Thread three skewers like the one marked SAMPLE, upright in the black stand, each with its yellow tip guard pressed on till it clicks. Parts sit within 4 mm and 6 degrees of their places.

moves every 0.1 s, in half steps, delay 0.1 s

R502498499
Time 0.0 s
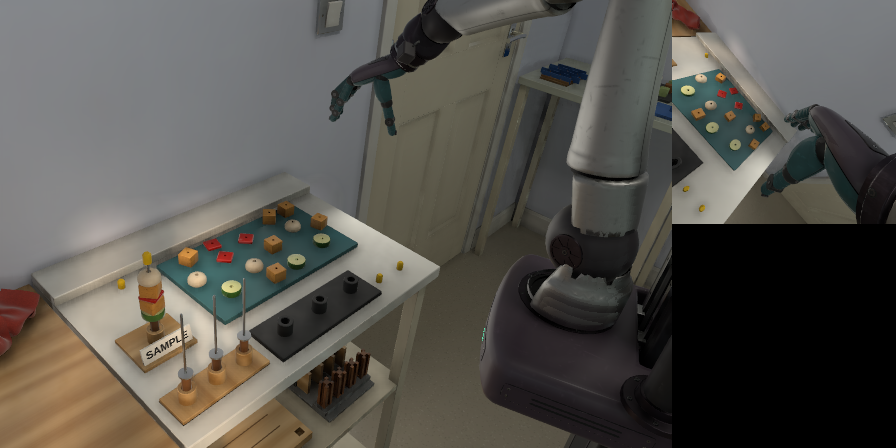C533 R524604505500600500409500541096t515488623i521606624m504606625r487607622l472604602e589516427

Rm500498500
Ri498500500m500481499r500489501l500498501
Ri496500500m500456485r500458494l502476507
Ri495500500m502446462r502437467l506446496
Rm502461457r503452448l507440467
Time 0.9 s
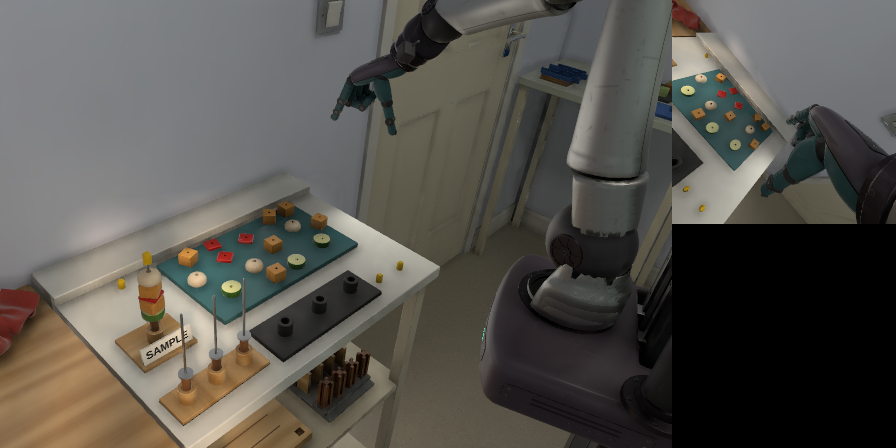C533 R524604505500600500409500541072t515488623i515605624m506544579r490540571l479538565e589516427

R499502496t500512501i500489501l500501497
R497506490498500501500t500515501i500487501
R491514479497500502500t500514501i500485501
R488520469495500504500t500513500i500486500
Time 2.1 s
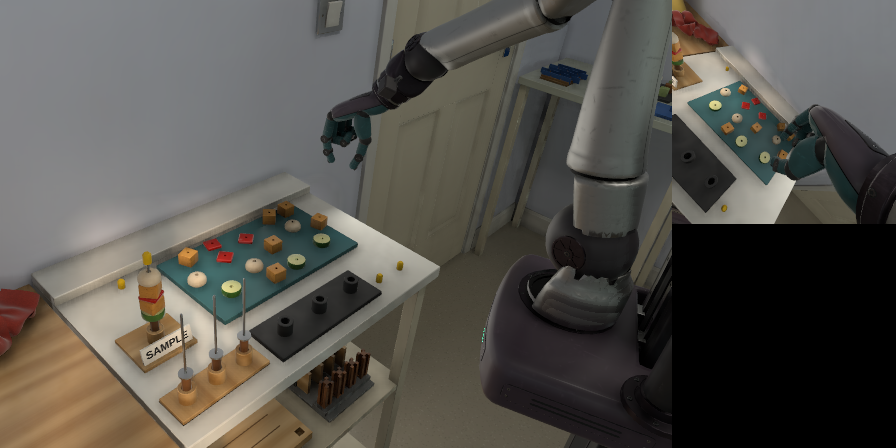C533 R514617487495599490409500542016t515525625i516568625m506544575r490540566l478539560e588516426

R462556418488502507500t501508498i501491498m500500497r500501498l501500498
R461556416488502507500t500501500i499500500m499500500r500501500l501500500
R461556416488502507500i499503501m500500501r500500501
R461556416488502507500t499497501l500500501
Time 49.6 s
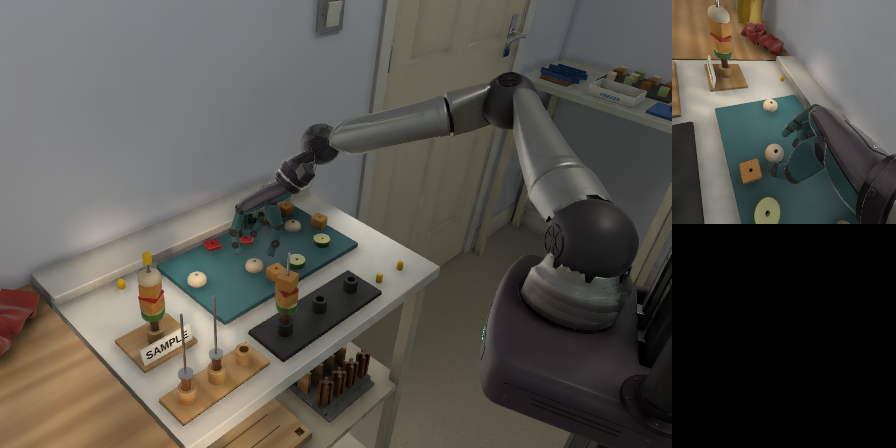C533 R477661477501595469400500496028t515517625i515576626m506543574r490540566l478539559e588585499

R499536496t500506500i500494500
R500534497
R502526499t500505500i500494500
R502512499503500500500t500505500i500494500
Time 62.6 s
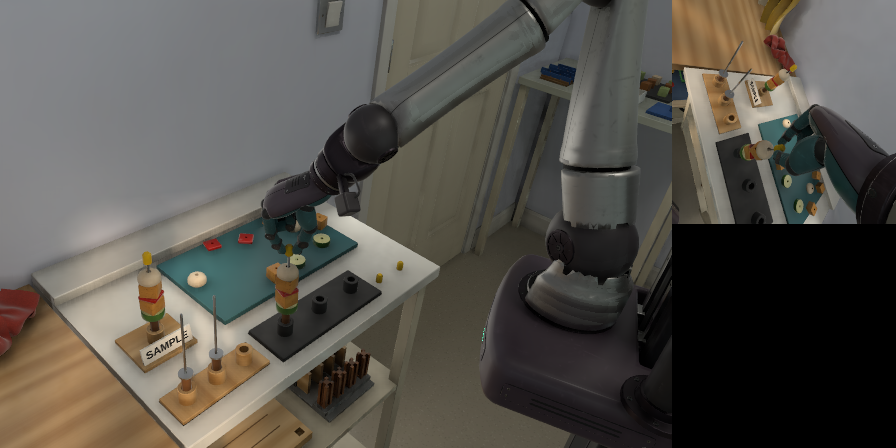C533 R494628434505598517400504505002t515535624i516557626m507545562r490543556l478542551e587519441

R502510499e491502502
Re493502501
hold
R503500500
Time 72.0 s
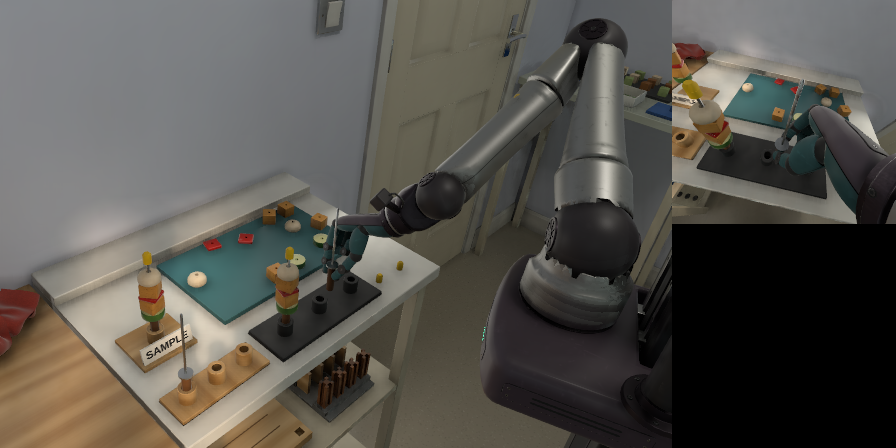C533 R513653454464589471436500577003t515534624i516557626m507545562r490542556l478542551e612557487

hold
hold
hold
R500500497
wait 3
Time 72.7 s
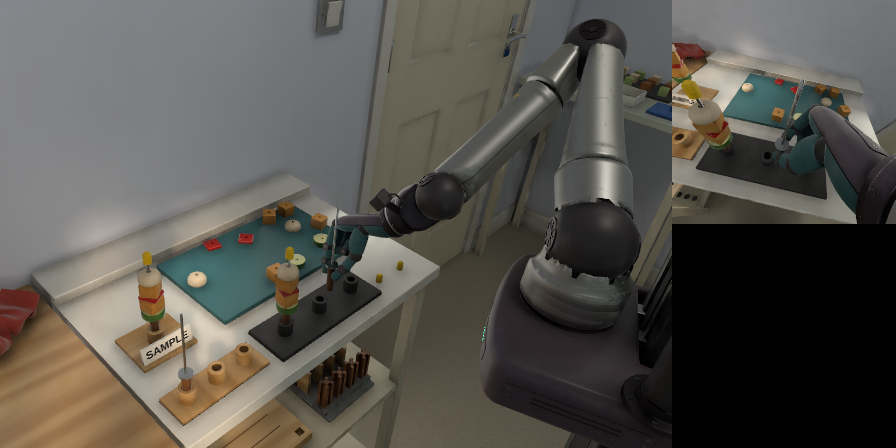C533 R513653454464589471436499577003t515534624i516557626m507545562r490542556l478542551e612557487

R493500491
R485500484503500500500
R479504481
R481506479504500502500
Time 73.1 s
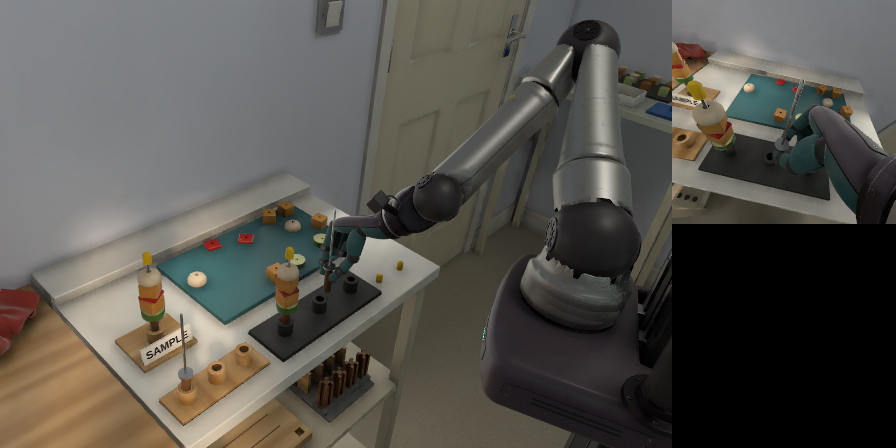C533 R512653453464589471436499577003t515534624i516557626m507545562r490542556l478542551e610558488

R486512486
R494516492
R498518497
R500520497e486518508
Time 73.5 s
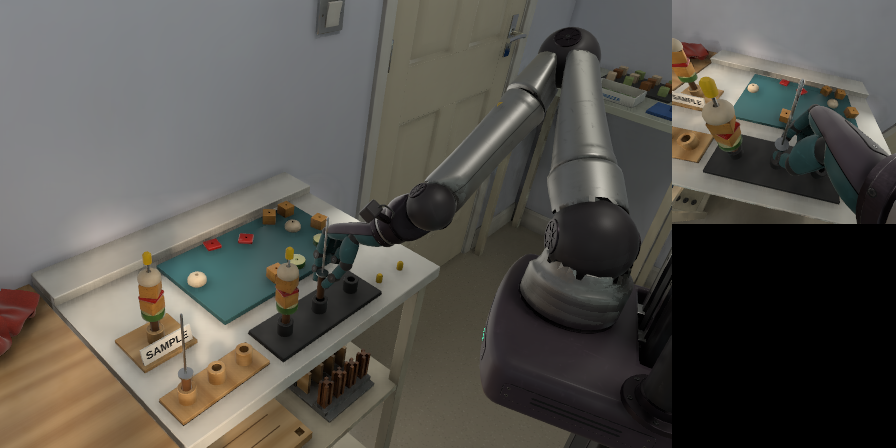C533 R509656451464589473436497577003t515534624i516557626m507545562r490542556l478542551e605562491

R502526499e485526510
R502532499e486534514
R502530499e490536516
R502522499e492528512
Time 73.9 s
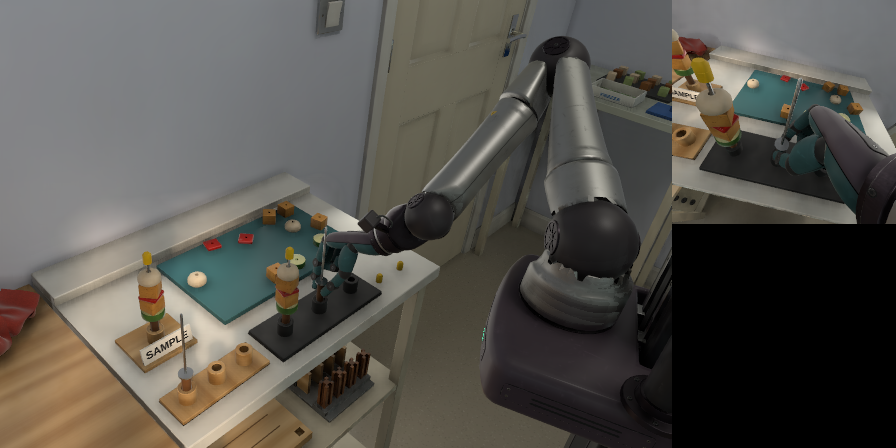C533 R509660451463589473436497577003t515534624i516557626m507545562r490542556l478542551e603566493

Re497516505
hold
hold
hold
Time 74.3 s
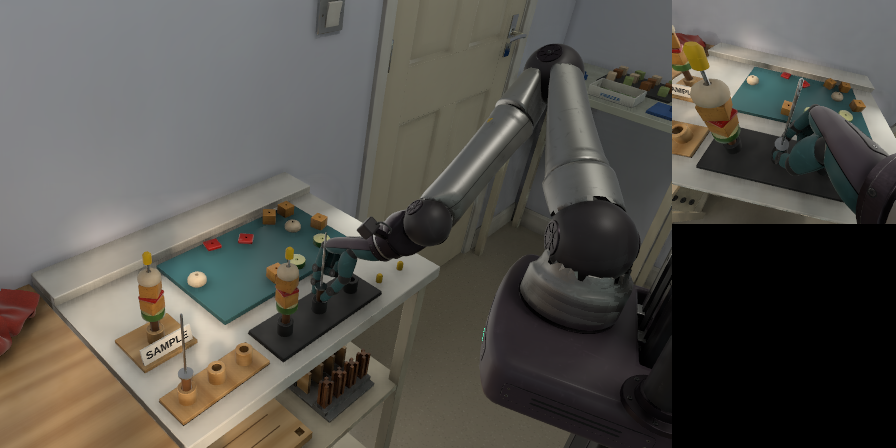C533 R509663451463589473436497577003t515533624i516557626m507545562r490542556l478542551e602570495

R500500500t501509497i501491497
Rt500503499i500497499
Rt500499500i500501500
R503498500t500497500i500503500
R508494504t500495500i500505500
R515490509t500493500i499509500m500499505r500500503l501498502
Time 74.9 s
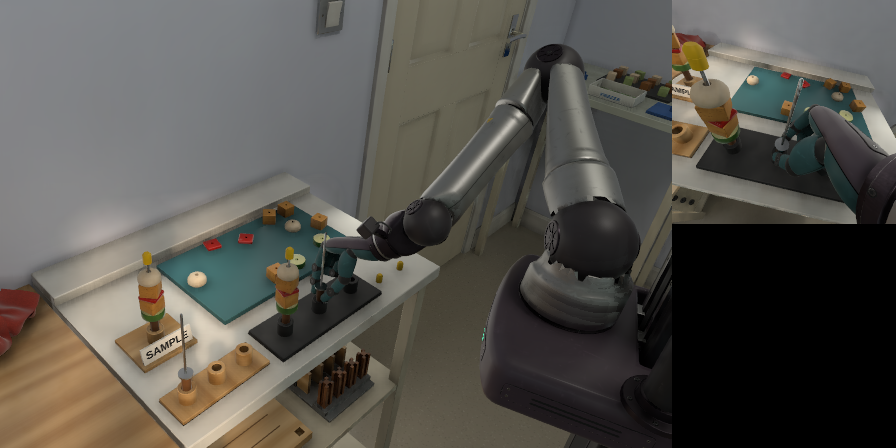C533 R509663451463589473436497577006t515531624i516559626m507545562r490542556l478542551e602570495

R522484515t500497500i499507500m500499504r500499504l501497503
R525482521502502499500t500498500i499505500m500499507r500498507l500498505e547480488
R513484536502504496500t500490500i500511500m500500504r500500504e537476486
R496490549503506495500m500501504r500500504l501500503e514470486
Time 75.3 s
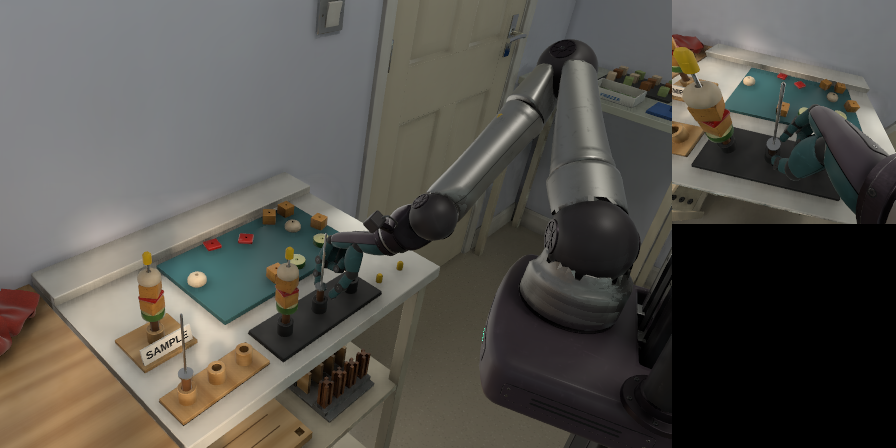C533 R512660453463589473436497577015t515526624i515567626m507544568r490541560l478539555e608567493

R476496566504508492500t500493500m500500502l501500502
R462502574505510491500m500499504r500500502
R453506579506512488500r500500502l500500502
R447508578507514487500
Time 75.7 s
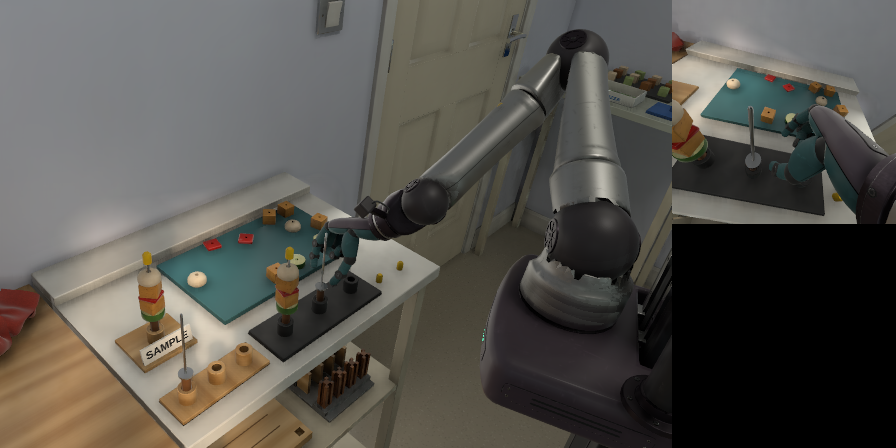C533 R510660464466591476439498580029t515517624i515577626m507544572r490541564l479539558e607562491

R448510572506512488500r500499501
R452510564507512489500
R463508550
R473504534503506495500
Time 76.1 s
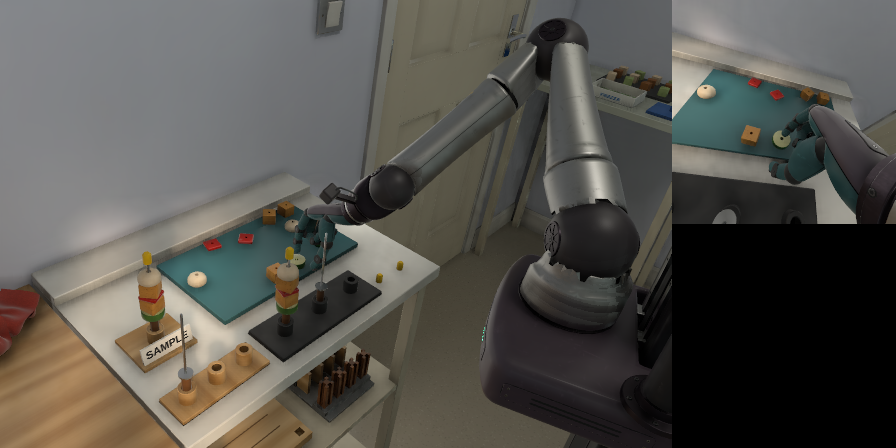C533 R501662477472594481445500584029t515516624i515577626m507543574r490540566l478539559e597558489

R487502518
R495500507502502499500
hold
hold
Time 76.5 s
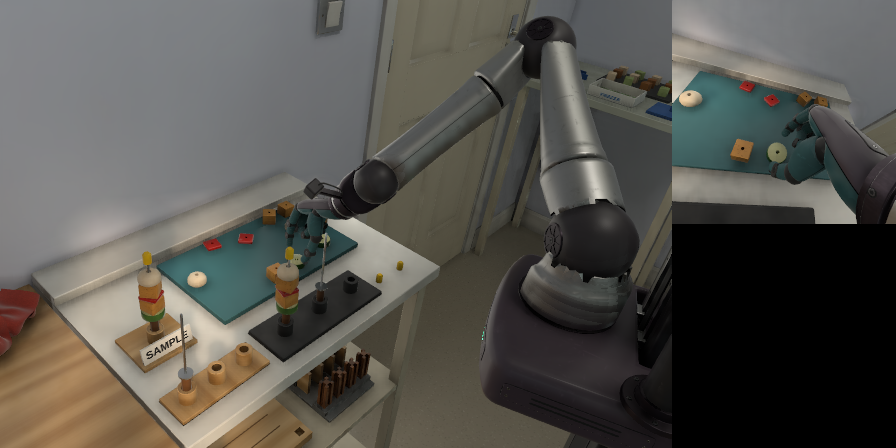C533 R497663482473595483448500585029t515516624i515577626m507543574r490540566l478539559e593558489

hold
R502506499
R502514499
R503524498
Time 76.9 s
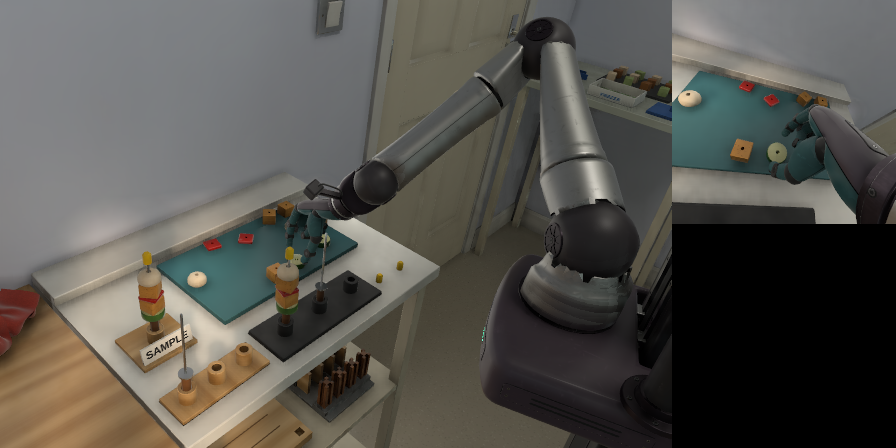C533 R497663482473595484448500585029t515516624i515577626m507543574r490540566l478539559e593559489

R503528498502500499500t500505500i500494500
R503524498
R502518499t500505500i500494500
Rt500505500i500494500
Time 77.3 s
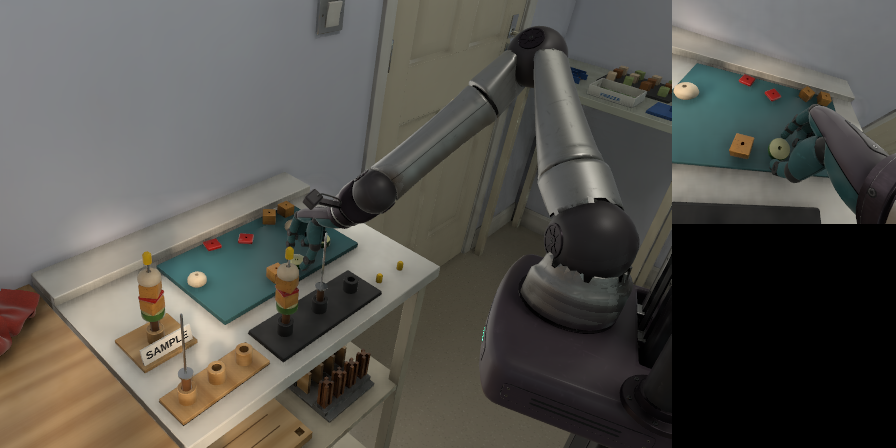C533 R497668481474595484448500585021t515521625i515571626m507543574r490540566l478539559e591563492

R502504499i500494500
Rt500503499i500496499
Rt501508498i501491497m500500498r500500498l501501499
Rt501513497i502487496m500500497r500500497l501500497
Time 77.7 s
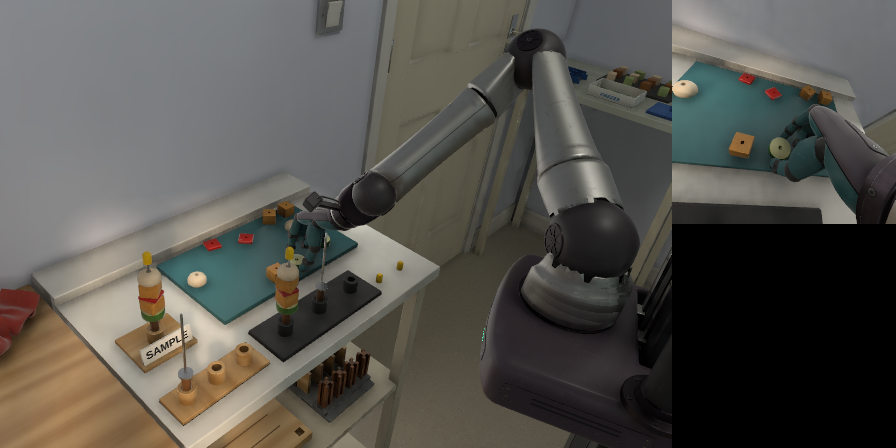C533 R497668481474595484448500585020t515522624i515569626m507543574r490540566l478539559e591564492

Rm500500497r500500497l501500497
R500492500m500500497r500500497l501500497
R500484500m500500497r500500497
R500472500t501511498i501490498m500500497r500500497l500500498
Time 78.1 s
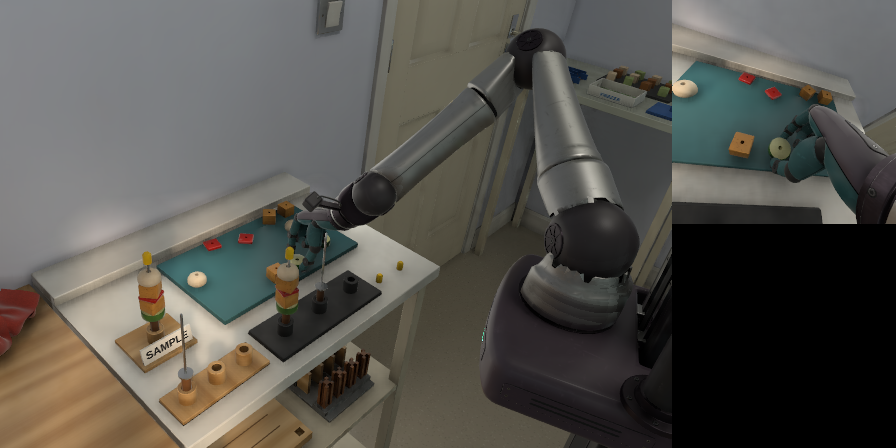C533 R497668482474595484448500585019t515522624i516568625m507543570r490540562l479539556e591564492

R502462496t500507499i500494499m500500497r500500497l500500498e504458479
R509446485500498500500t500506499i500495499m500500497l500501498
R514430473500496500500m500501498r500501499
R522414460500494500500r500502499
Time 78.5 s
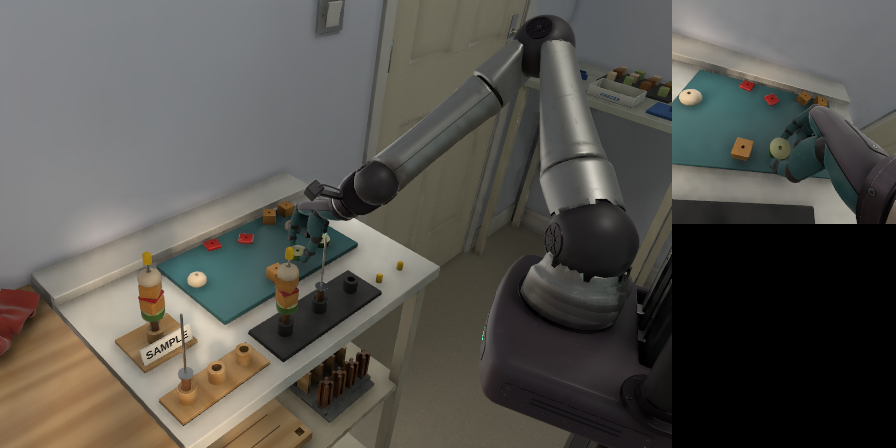C533 R498661480474595484447500585020t515522624i515569625m507543566r490540559l479540553e592558489

R528406449500492500500
R532400441500490500500
R534398437500490500500t500507499i501493499
R536400436500490500500t500509498i501492498m500500499l500501499
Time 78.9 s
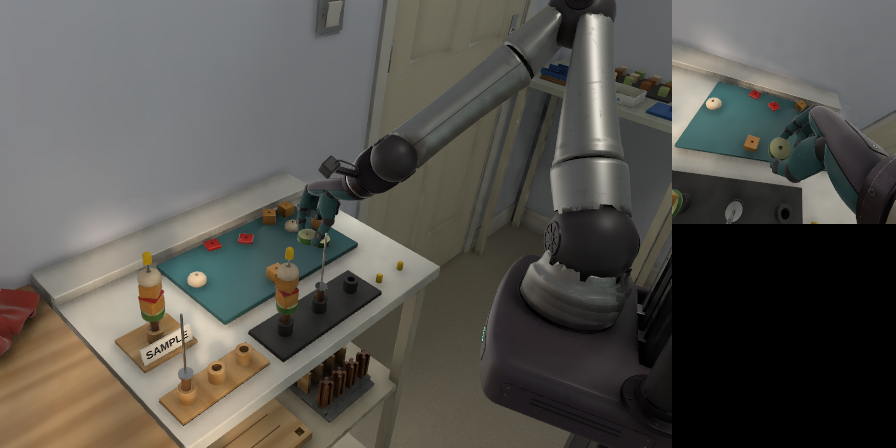C533 R503645472475595483444499583020t515522624i515569625m507544566r490542558l479540553e598542477

R533406435499490498500t500510498i501490498m500500498r500501499
R531418439499490498500t501511498i502489498r499501498l500501499
R526432443500490500500t501512498i502488497e539442379
R521454455500492500500t501513498i502487497m500501499e535468418
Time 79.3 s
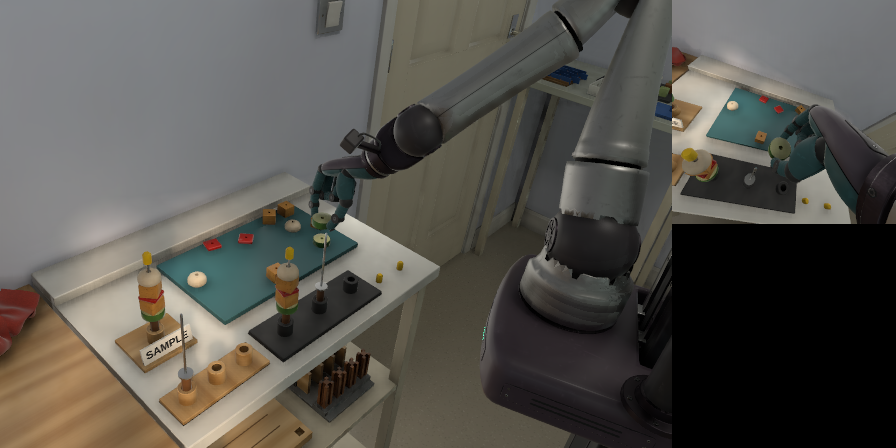C533 R508629461476595482439500579019t515522624i515569625m507544564r490543557l478541552e605524453

R515472468l500500499e526486456
Rt501513497e516496482
R504494492t501509498i501492498
Rt501505499i500495499l501500500
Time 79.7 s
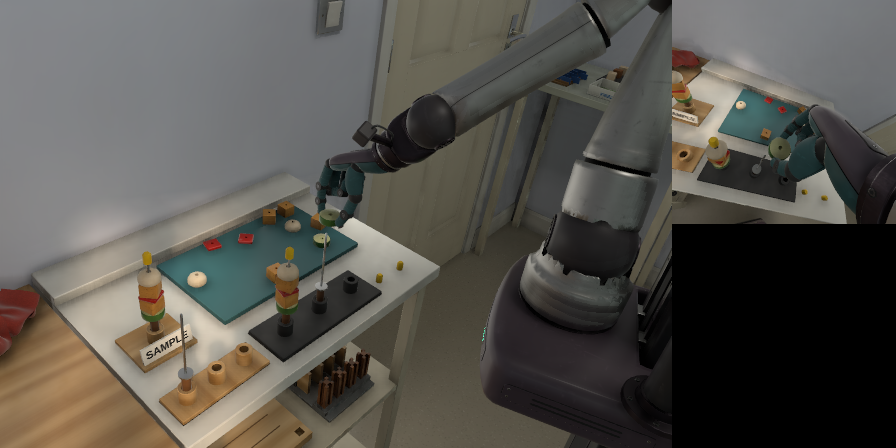C533 R511624456477596482437499578020t515522624i516569625m507545563r489543556l478542551e610520442

Rm500499501r500500501l501500501
Rm500499502r500500502l501499502
Rt500506499
hold
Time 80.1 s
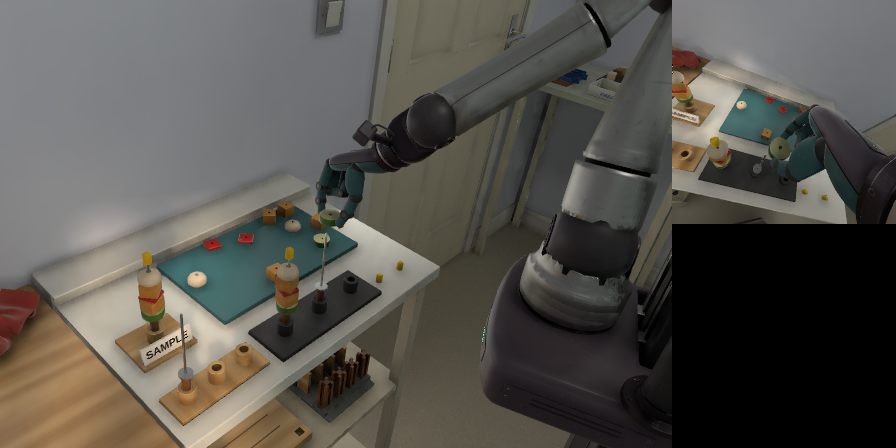C533 R510624456477595481437500578020t515522624i515569625m507544564r490542558l479541552e610520442

R501500502
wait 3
R500500490
R499502480
R496504473
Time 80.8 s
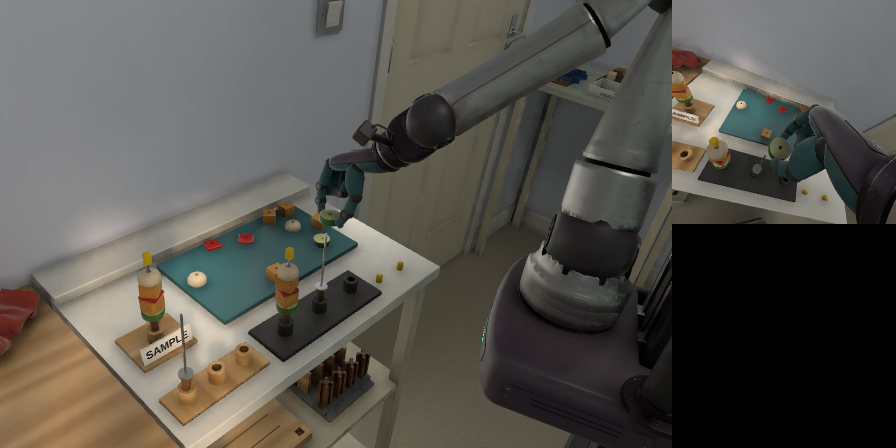C533 R510624456477595481437500578020t515522624i515569625m507544565r490543558l479541553e610520442

R496506473
R497510480
R500514490
R502520496
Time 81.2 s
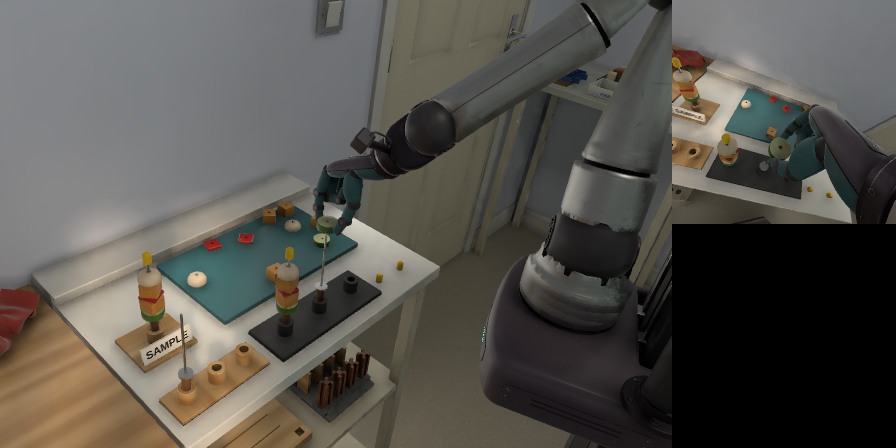C533 R510625451477595481437500578020t515522624i515569625m507544565r490543558l479541553e607518438

R502528499
R502544499
R500558500
R501578502
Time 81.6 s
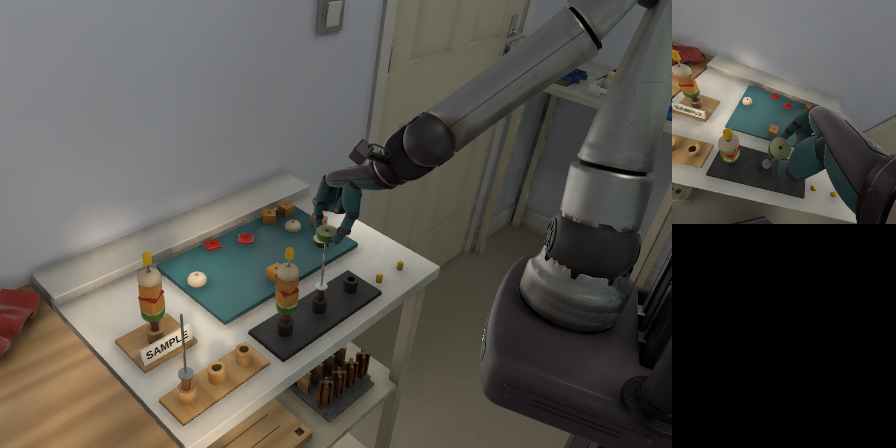C533 R510630451477595481437500578020t515522624i515569625m507544565r490543558l479541553e603519441

R501590502
R502592499
R500584497m500500501r500499500
R500566497i501493499
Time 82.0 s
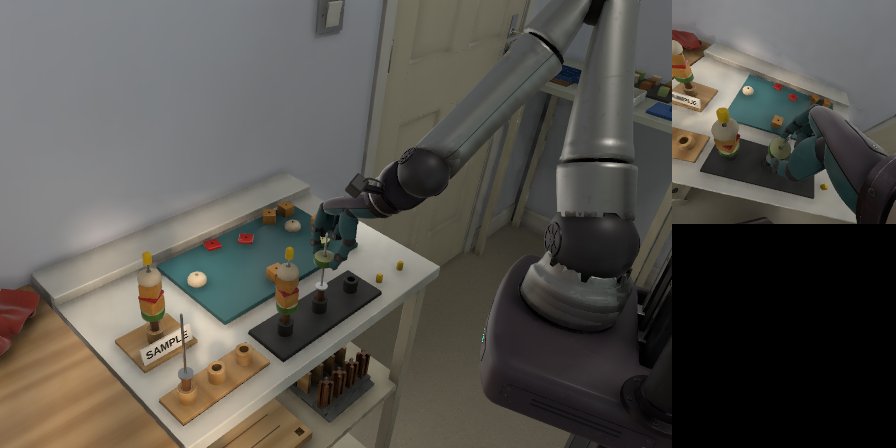C533 R510645451477595481437500578020t515522624i515569625m507544565r490543558l479541553e596532466

R500550497t500504499i501496499
R502530499t500501500i500498500r500501500
R502518499t500499500i500501500m500500499
Rt500497500i500503500
